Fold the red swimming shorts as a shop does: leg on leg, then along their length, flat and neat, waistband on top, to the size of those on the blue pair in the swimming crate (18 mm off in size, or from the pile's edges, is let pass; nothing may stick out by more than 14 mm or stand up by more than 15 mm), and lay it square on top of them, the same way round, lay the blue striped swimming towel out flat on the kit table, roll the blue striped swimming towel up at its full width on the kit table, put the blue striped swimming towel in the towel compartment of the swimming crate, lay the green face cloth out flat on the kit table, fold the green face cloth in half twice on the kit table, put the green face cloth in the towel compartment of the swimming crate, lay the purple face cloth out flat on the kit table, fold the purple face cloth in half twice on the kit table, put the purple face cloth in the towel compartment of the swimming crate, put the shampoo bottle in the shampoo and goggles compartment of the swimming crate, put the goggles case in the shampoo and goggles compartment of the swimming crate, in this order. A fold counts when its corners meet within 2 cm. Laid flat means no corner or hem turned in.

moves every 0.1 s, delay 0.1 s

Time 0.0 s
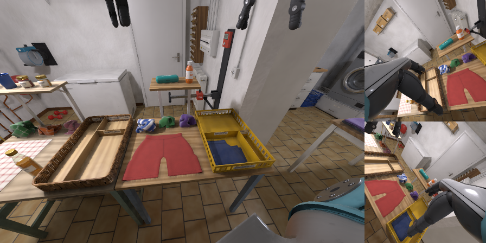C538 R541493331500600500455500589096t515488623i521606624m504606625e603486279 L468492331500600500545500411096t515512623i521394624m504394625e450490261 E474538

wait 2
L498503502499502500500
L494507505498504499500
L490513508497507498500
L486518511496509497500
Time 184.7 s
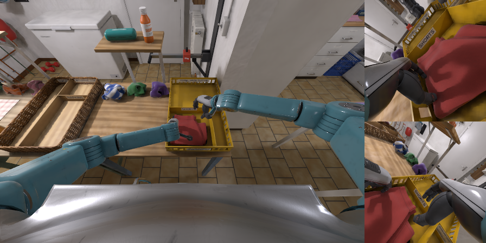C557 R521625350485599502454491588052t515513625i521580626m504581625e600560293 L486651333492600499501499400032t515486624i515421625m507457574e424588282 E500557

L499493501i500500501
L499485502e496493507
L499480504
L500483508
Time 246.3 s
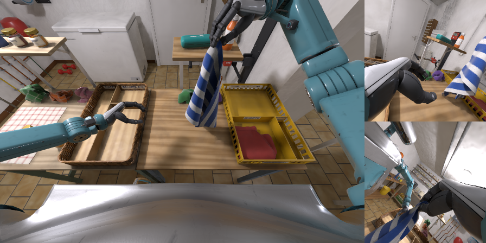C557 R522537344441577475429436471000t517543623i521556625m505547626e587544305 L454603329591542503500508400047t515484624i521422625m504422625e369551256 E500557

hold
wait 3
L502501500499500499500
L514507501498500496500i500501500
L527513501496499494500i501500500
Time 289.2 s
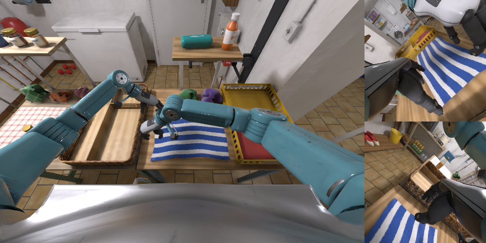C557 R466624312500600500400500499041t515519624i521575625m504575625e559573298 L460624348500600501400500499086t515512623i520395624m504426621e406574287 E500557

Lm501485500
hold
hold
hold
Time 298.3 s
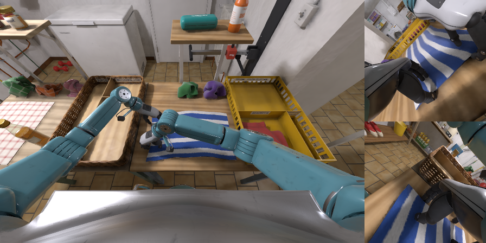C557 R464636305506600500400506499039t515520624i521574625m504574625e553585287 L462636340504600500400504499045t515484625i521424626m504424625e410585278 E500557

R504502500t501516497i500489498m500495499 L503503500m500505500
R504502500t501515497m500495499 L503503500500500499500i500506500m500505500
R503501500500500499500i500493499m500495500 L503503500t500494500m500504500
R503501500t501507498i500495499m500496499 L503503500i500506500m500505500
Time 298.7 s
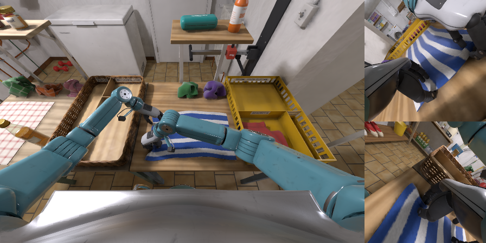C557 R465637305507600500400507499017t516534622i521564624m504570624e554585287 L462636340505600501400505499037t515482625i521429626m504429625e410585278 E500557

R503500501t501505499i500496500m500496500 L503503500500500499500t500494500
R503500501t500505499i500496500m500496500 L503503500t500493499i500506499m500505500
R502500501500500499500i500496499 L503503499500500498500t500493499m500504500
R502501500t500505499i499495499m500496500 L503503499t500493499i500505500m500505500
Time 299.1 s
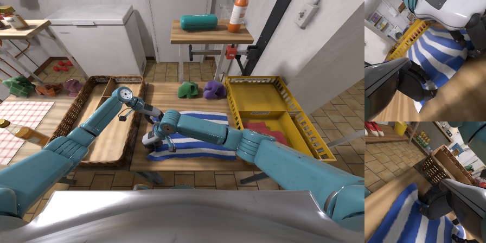C557 R466637305507600500400507499008t516540621i521560624m504565624e555585287 L464636340505600501400505499027t515477625i521435625m504435625e411585278 E500557

R503500500500500499500 L503503499499500498500
R503500500500500499500t500505499i500495499m500497499 L503503500499500498500t500493500i500504500m500505500
R503500501500500498500t500505499i500494499m500497499 L503503500500500498500t500497500i500501500m500501500
R503501500 L503503499500500497500t500493498i499505498m500502499
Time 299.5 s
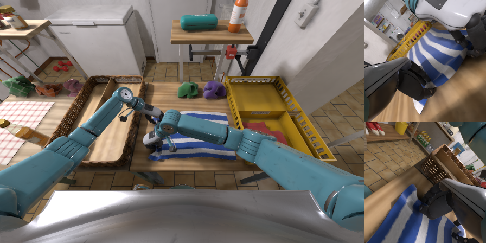C557 R468637305509600500400509499004t516541621i521559624m504562624e555585287 L465636341508600500400508499017t515472624i521440625m504440625e411586278 E500557

R503501500500500498500t500506498i500494498m500497499 L503503499500500496500t501487496i499509497m500504498
R503501500500500498500i500493498m500497500 L503503499500500496500t501485496i499510497m500505498
hold
R501501500500500499500t500507498
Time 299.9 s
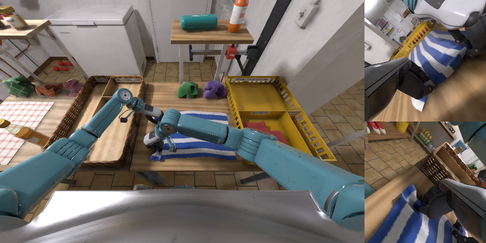C557 R469637305511599500401511499003t516541622i521558624m504559624e555585288 L466637340513599501401513499005t516464622i520446624m504443624e412586277 E500557

Lt501491497i500506498m500503499
Ri499493497m500497499 Lt501490497i500507498m500504499
R500501501t501508497
hold
Ri500492498 Lt500489496i500508497m500504499
hold
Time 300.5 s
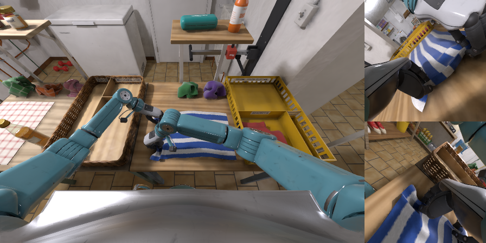C557 R469637305512599500401512499002t516541622i521558624m504558624e555584288 L466637340513599501401513499004t516464623i521446624m504444624e412586277 E500557

hold
L500502500
Rt500509497 Lm501504499
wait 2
R502494500500500504500i499492497m500497499 L501495500500500504500t500488496i499508497
R504488499500500508500 L503489501500500508500
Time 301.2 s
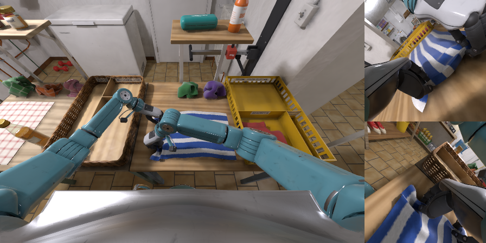C557 R469636305510599500401510499002t516541622i521558625m504558624e557585288 L466636340511599501401511499003t517465623i521446624m505446624e412586277 E500557

R505485499500500510500 L506485501500500510500
R506486499500500509500 L507485501500500510500
R507487499499500509500t501509497 L507486501499500510500
R508487499499500509500 L508487501499500510500
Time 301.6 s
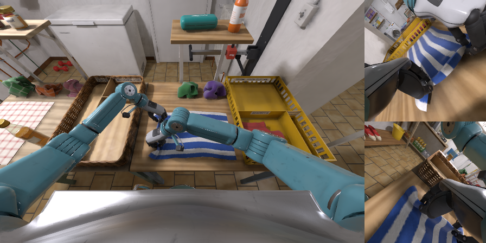C557 R471630305497600500400497499001t516541622i521558625m504558624e565586286 L468630341497600500400497499003t516465623i521447624m505446624e413583281 E500557

R510488499500500508500i500491497 L511488500500500508500
R512489499500500507500 L514488500500500507500
R516489499500500506500 L516489501500500506500i499508497
R519489500500500505500 L519490501500500505500m500503498
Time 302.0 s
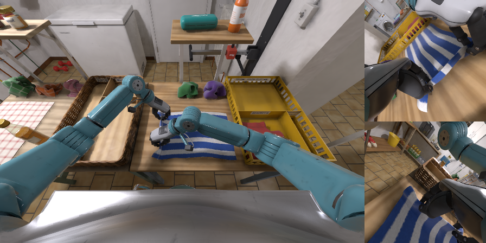C557 R475625305487599500401487499001t516542622i521558625m504558624e571587284 L472625341487599500401487499003t516465623i521447624m505446624e415581285 E500557

R519492500500500505500 L520492501500500505500t501487496
R518496500500500506500 L520495500500500506500m500503499
R518500499499500505500 L519498500500500505500
R518502500499500505500 L519502500500500505500i500508497
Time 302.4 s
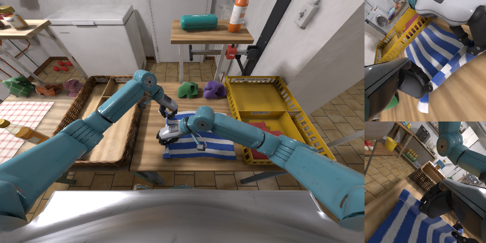C557 R483622305479598500402479499001t516542622i521558625m504558624e581586281 L480623341479598500402479499003t516465623i520447624m505446624e422579289 E500557

R517505500500500505500 L518505501500500505500
R517507500500500505500 L517507500500500504500m500504499
R516508500500500504500 L516508500500500504500
R514509500500500504500 L514508500501500504500
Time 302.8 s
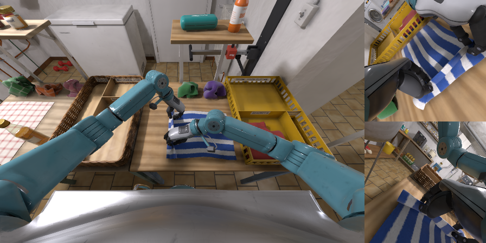C557 R490624305472596500404472499001t516542622i521558625m504558624e589586277 L488625341472596500404472499003t516465624i521447624m504447624e430578292 E500557

R511509500500500504500 L512508500501500504500t501486495i500508497
R509509499 L510509500
R508509500500500501500 L509509500500500501500
R507510500500500501500 L508510500500500501500i499508497
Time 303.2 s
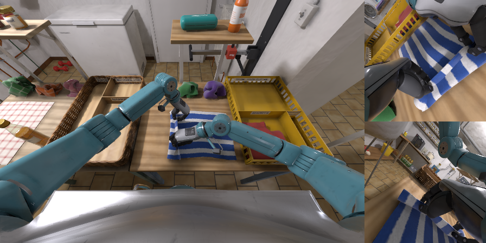C557 R494628305468595500405468499001t516542622i521558625m504558624e594586273 L492628341468595500405468499003t516465624i522448624m504447625e436578293 E500557

R506511501500500502500 L507510500500500502500
R505510501 L505510499
R503507500 L503507499
Li499508497
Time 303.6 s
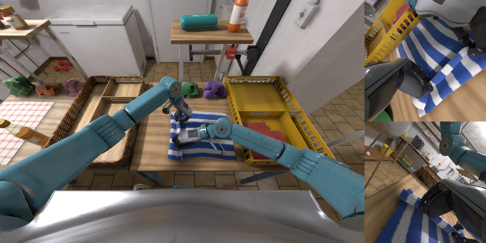C557 R496632305466594500406466499001t516542622i521558625m504558624e595587271 L495632341466594500406466499003t516465624i521448624m504447625e440578293 E500557

L500500500t501485495
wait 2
R501500500500499495500t500503499i499495498m500500499 L501501500500500494500t500490497i499503498m500499499
R502500500500499490500t499496501i500499499m500502500 L502501500500500487500t499495499i499497500m500496500
R503500500500500490500t499485502i500508500m500509501 L502501501500500488500t499506501i500488501m500488501
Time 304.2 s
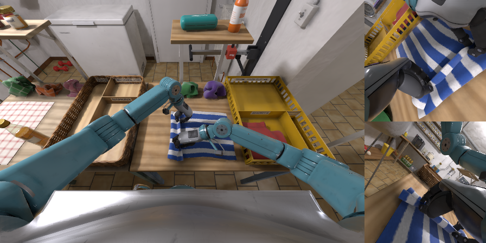C557 R497633305469595500405469499001t516542622i521558625m504558624e595587271 L495633341469595500405469499003t516465624i521448624m504447625e439579292 E500557

R504501501500501492500t499490502i500504500m500504501 L503502501500500494500t499502501i500493501m500494501
R505501500500500494500t500488501i500509501m500507501 L505502500500500497500t499508501i500490501m500491501
R505501500500500496500t500488500i500510500m500509500 L506501499500500498500t500511500i500489500m500490500
R504501500500500497500t500485500i500514500m500514500 L505501500500500498500t500515500i500485500m500486500
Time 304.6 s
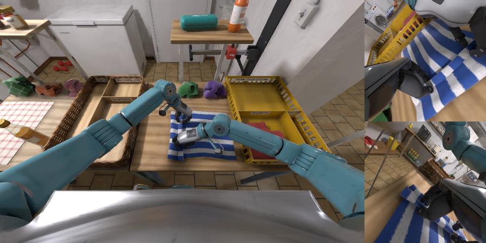C557 R499633305481598500402481499020t515530624i521564625m504565625e594585274 L497633341480598500402480499016t515469625i521438626m504437626e437581290 E500557

R504501500500500498500 L505501500t500513500i500488500m500488500
R503501500t500494500
hold
hold
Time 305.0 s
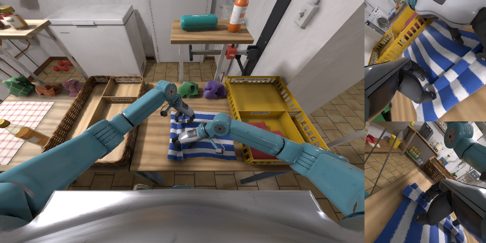C557 R500633305484599500401484499047t515516624i521578625m504578625e595585274 L499634341482598500402482499046t515484625i521422626m504422626e438581290 E500557

hold
hold
R497498496500500501500i500501500 L497498503
R493496493500500502500t500499500i500502500m500501500 L493497506500500501500
R491496493500500503500 L492497507500500502500
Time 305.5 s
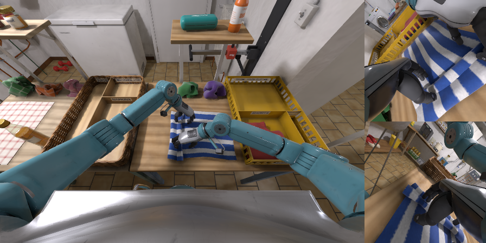C557 R500633305483599500401483499048t515515624i521578625m504579625e595585274 L499633341482598500402482499048t515485625i521422626m504421626e438581290 E500557

R492498495t500498500m500502500 L492498505500500502500i500499500
R492501498500500500500i500501500 L493500502
R491503499500500497500t500498500i500502500m500502500 L493502501500500499500t500501500i500499500m500499500
R492504500500500495500 L494504500500500497500
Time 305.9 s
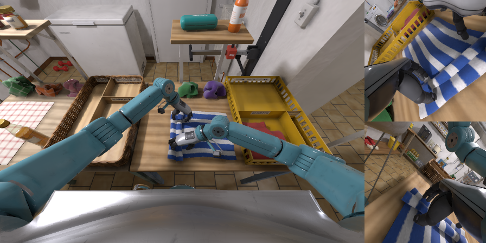C557 R497632302481598500402481499052t515514624i521580625m504580625e593586274 L495633343480598500402480499049t515485625i521421626m504421626e437580291 E500557

R494505500500500495500i500501500m501500500 L495505500500500497500
R496505500500500495500i500499500 L497505500500500496500
R497505500500500495500t500502500i500499500 L498505500500500495500t501498500i500501500m500501500
R498504500500500494500t500501500m500499500 L498505500500500494500t500499500
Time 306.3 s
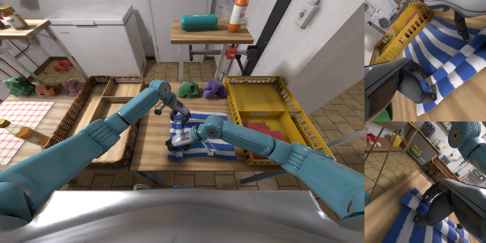C557 R494634302488599500401488499054t515512624i521581625m504581625e589587276 L493634343484599500401484499050t515486625i521421626m504420626e434581290 E500557

R499503500500500494500t500503500i500497500m499498500 L498504500500500494500t500497500i500503500m500503500
R501502500t500504500m499499500 L499503500t500496499m500502499
R503502500t501510500i500494500m500497500 L501502500t501489498i500507499m500504499
R504502500t501516498i500490499m500495499 L503502500t501484497i500510498m500506499
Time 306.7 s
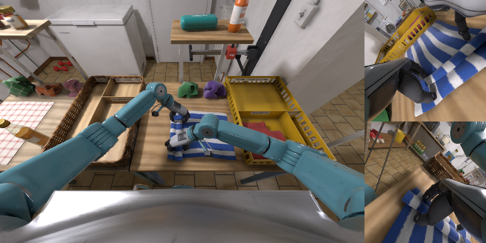C557 R494636302495600500400495499050t515515624i521579625m504579625e586587278 L493635344492600500400492499045t515483624i521423626m504422625e433583289 E500557

R504501500t501515497i500489498m500494499 L503502500500500501500t501486497i500510498m500506499
R504501500t501513497i500490498m500493499 L503501500t501489498i500508499m500505499
R504501500t500509498i500492499m500494500 L503501500500500502500t500492499i500507499m500505499
R504501500500500501500m500495500 L504501500
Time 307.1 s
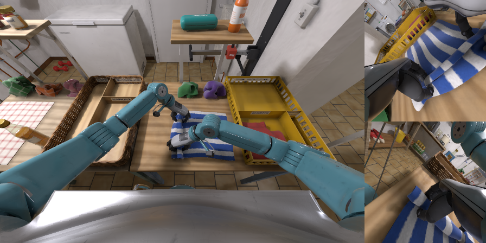C557 R496636302495600500400495499025t516531622i521569624m504573624e588586277 L495636344492600500400492499024t516469622i521432624m504428624e434582289 E500557

R504501500t500505500i500494500m500495500 L504501500t500494499i500505499m500505500
R504501500t500505499i500495499m500495499 L504501500500500501500t500493499i500505500m500505500
R504501500t500505499i500494499 L504501500500500502500
R504501500500500501500t501506499i500494499m500496500 L504502500500500502500t500492498i500505499m500505499
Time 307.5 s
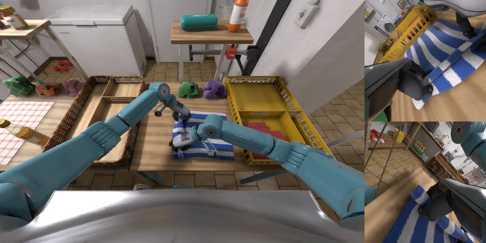C557 R497636302494600500400494499014t516536622i521564624m504567624e589586277 L496636344490599500401490499016t516466622i521437624m504432624e435582289 E500557

R504501500 L504502500500500502500t500491498i500506499m500505499
R504501500500500501500t501506499i499494499m500496500 L504502500500500503500m500505499
R504501501500500502500t501507498i499493498m500496499 L504502500500500503500
R503501501m500496499 L503502500t501489497i499506498m500505499
